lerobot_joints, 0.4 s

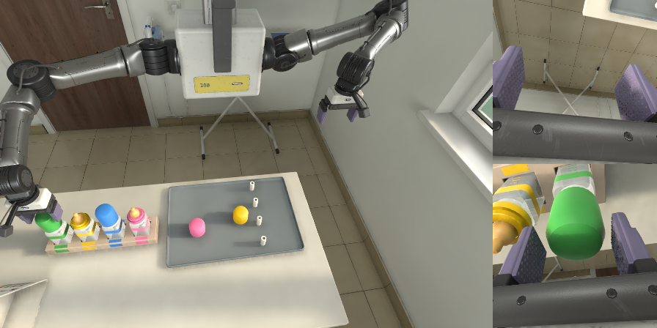R joints 97 72 -113 80 95 -75 7, 498 -578 174, 0 0 -100, -2 -100 0, 68. L joints -16 116 26 130 114 -80 48, 355 347 370, 0 0 -100, 0 -100 0, 94. Torso joints 346. Base. Camera 1008 -81 940, -64 14 -76, 15 99 5
{"right_j1.pos": 97.4, "right_j2.pos": 72.4, "right_j3.pos": -112.9, "right_j4.pos": 79.9, "right_j5.pos": 95.1, "right_j6.pos": -74.8, "right_j7.pos": 7.4, "right_grip.pos": 72, "left_j1.pos": -16.1, "left_j2.pos": 115.9, "left_j3.pos": 26.2, "left_j4.pos": 130.0, "left_j5.pos": 114.3, "left_j6.pos": -80.3, "left_j7.pos": 47.6, "left_grip.pos": 100, "t1.pos": 345.5, "forward.pos": 0.0, "left.pos": 0.0, "turn_left.pos": 0.0}

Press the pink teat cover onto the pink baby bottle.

{"right_j1.pos": 107.0, "right_j2.pos": 72.3, "right_j3.pos": -112.0, "right_j4.pos": 90.9, "right_j5.pos": 95.1, "right_j6.pos": -84.0, "right_j7.pos": 18.3, "right_grip.pos": 77, "left_j1.pos": -16.0, "left_j2.pos": 115.8, "left_j3.pos": 26.1, "left_j4.pos": 130.0, "left_j5.pos": 114.3, "left_j6.pos": -80.3, "left_j7.pos": 47.5, "left_grip.pos": 100, "t1.pos": 345.8, "forward.pos": 0.0, "left.pos": 0.0, "turn_left.pos": 0.0}
